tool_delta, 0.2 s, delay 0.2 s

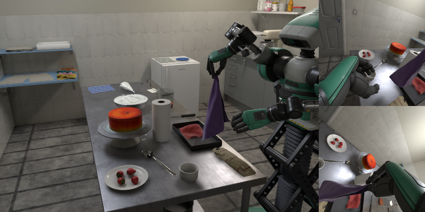R 246 302 1245, -6 94 34, -100 -8 3, 0, tips 15 40 125, 24 50 126, 4 47 126, -12 47 121, -28 49 109. L 326 453 1049, -20 64 74, 97 4 23, 34, tips 15 -22 124, 21 -71 125, 4 -72 126, -13 -72 121, -27 -74 109. Base. Camera 1594, 0 34 94, 100 1 0

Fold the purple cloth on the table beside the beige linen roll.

R495503502507498519500t503519493i496488495m500495497r500501501l500501500 L504502526500508498501t500500500i500499501m500500500r499500501l500500500
